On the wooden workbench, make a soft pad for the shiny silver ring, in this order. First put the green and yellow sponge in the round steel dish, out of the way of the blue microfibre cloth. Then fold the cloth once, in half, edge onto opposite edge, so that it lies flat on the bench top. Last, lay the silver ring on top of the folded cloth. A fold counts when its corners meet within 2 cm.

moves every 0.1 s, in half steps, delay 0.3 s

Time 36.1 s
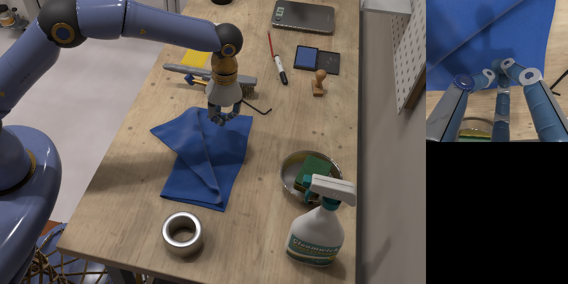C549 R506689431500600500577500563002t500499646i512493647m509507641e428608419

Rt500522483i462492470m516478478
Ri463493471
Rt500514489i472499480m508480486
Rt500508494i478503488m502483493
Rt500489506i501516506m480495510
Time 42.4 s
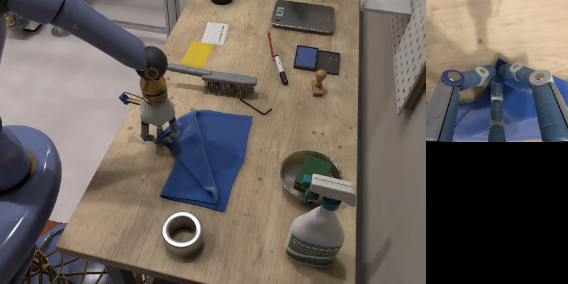C549 R465700426500600500576500565008t500489645i511506645m489506645e402588415

R500504500t500525483i471483475m529483475
Rt500528480i467481469m533481470
hold
R500504500
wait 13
R500502500
R500492500
R503478500
R514462501
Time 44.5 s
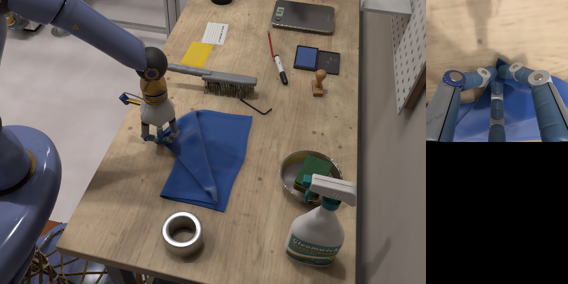C549 R465700426500600500576500565003t500492644i509505644m491505644e402588415

R525452502
R538448502
R545450501
R555460503
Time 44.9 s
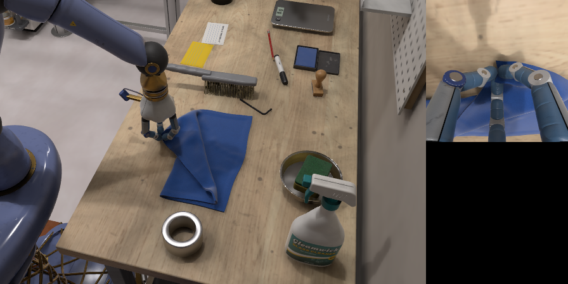C549 R466696426500600500576500565003t500492644i509505644m491505644e401587414

R564472504
R569488504
R569500507
R569510510
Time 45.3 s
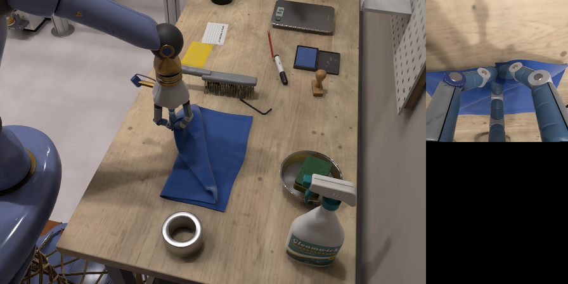C549 R476685427499600500576500565003t500492644i509505644m491505644e404588415

R567516511
R564518514500500497500
R558518516
R547516515
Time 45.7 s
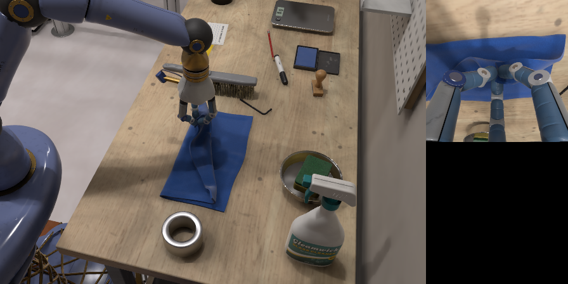C549 R491684428499600500576501565003t500492644i509505644m491505644e416596417

R535512510
R518506506
hold
hold
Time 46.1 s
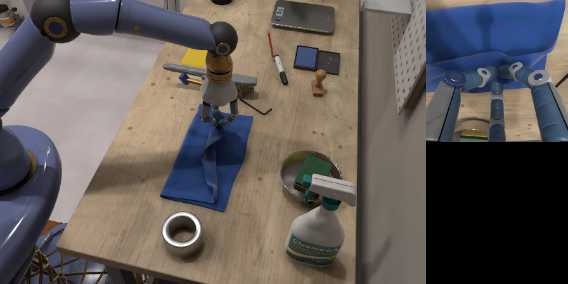C549 R504688431499600500576501565003t500492644i509505644m491505644e426606420

hold
hold
R511506507
R524514513
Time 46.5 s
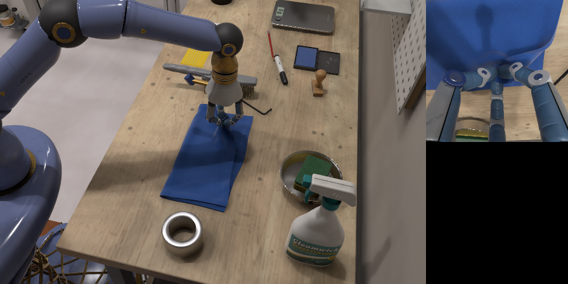C549 R506689432500600500576500565003t500492644i509505644m491505644e428608420

R532522520
R534524521
R528522518
R520520514
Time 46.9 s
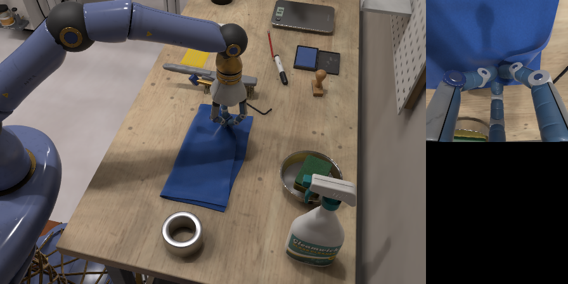C549 R509690433500600500576500565003t500492644i509505644m491505644e430611421

R509510508
R503502503
hold
R500500500
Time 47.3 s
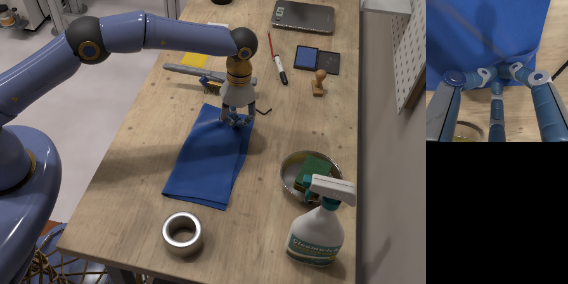C549 R515695437500600500576500565003t500492644i509505644m491505644e436620422

Rt500526481i468482471m531482471
Rt500515489i478488482m521488483
Rt500491499i502502498m498501498
Rt500474503i520512503m480512503
Rt500472503i523515503m476514503
Ri521513503m479513503
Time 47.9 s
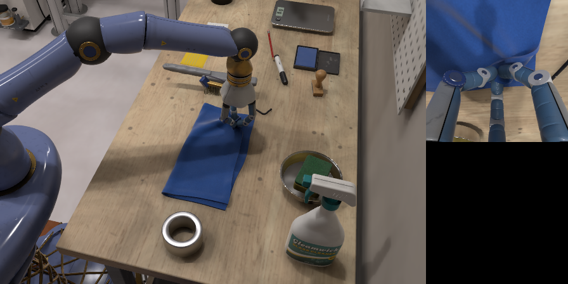C549 R515696438500600500576500565003t500492644i509505644m491505644e436621422

Rt500493500i509505501m491505501
Rt500499500i502501500
Rt500501500
Rm501499500
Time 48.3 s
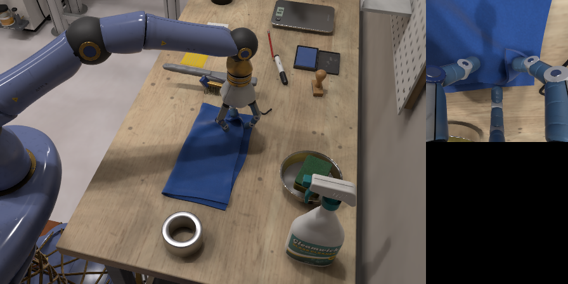C549 R515696438500600500576500565048t500466647i527516646m473515646e436621422

R500498500t500501500
R500488500
R500474500
R499460498
R498448494
R491434487
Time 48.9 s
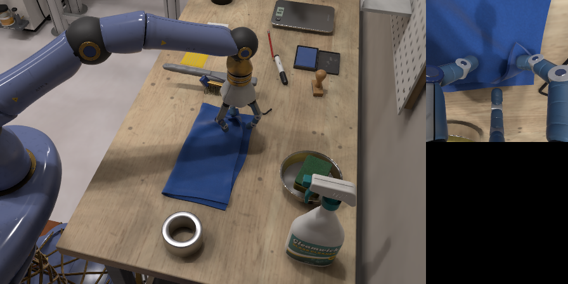C549 R515695438500600500576500565057t500464647i532518647m469518646e436621422

R482424476
R474422467
R468426459
R467432458
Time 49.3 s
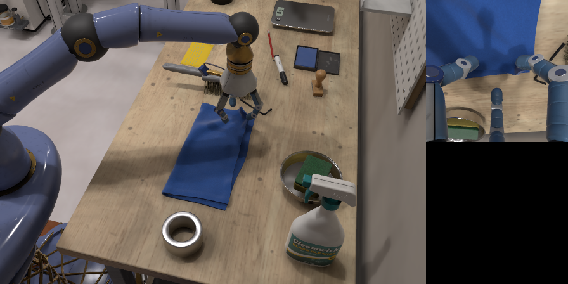C549 R514683436500600500576500565057t500464647i532518647m469518646e434617421

R467438458
R472448464
R478460471
R489478483
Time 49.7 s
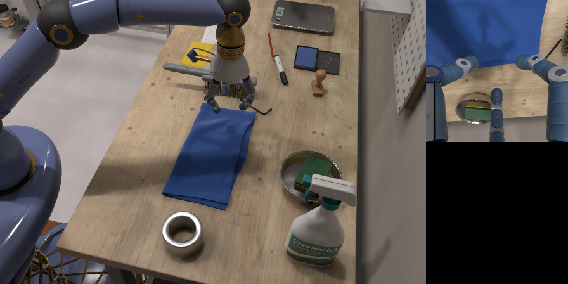C549 R508667428501600500576499565057t500464647i532518647m469518646e427606417

hold
R500500500
hold
R499500496t500497500i502501500m497502500
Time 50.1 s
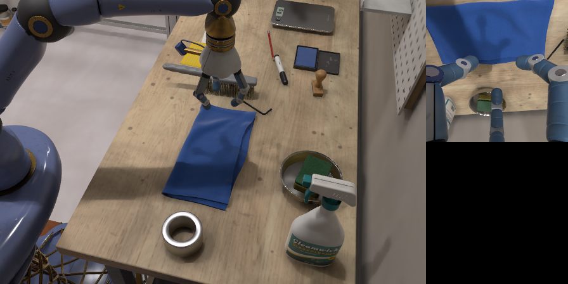C549 R503658422500600500576500565057t500464647i532518647m469518646e422601414

R493506477500502500500t500491500i507504500m492505500
R487514454500506500500t500486500i512507500m488507500
R479518432500508500500t500484500i515509500m485509500
R475522419500510500500t500483500i516509500m485509500
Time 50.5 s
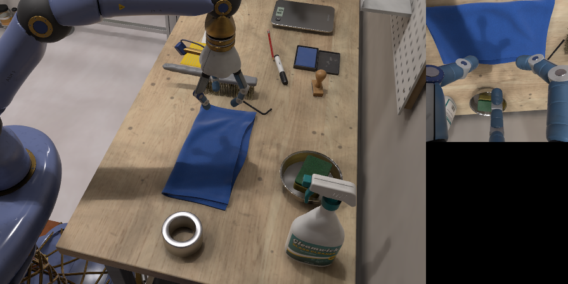C549 R503658421500600500576500565058t500463647i532518647m468518646e422601414

R474524411500512500500t500483500i516509500m484509500
R473526407500512500500t500483500i515509500m484509500
R472528406500512500500t500484500i515509500m485509500
R472528406498512501500
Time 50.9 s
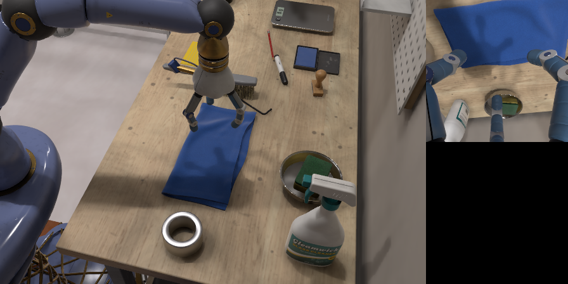C549 R499662408500600500580500560094t500445647i548527647m453527647e418596409

R472528406498510501500t500494500
R473530407500510500500t500498500
R472536408500512500500
R474540411497512500500
